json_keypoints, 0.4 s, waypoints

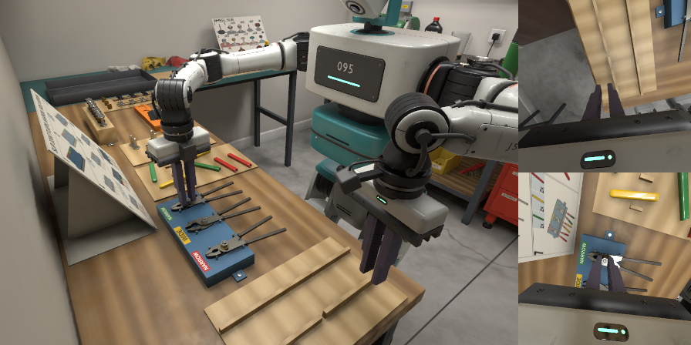R 537 -109 57, 1 0 -100, -100 -8 -1, 14. L 402 328 113, 0 0 -100, -13 -99 0, 15. Base. Camera 763 508 521, -50 -69 -53, -81 58 1
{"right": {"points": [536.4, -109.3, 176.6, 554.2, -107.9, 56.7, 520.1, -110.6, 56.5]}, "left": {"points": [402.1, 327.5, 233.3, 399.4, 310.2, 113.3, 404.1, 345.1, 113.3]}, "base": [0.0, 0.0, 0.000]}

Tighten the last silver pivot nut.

{"right": {"points": [536.6, -109.9, 175.6, 561.7, -107.9, 55.8, 512.7, -111.7, 55.5]}, "left": {"points": [401.8, 327.3, 233.3, 399.2, 309.9, 113.3, 403.8, 344.8, 113.3]}}
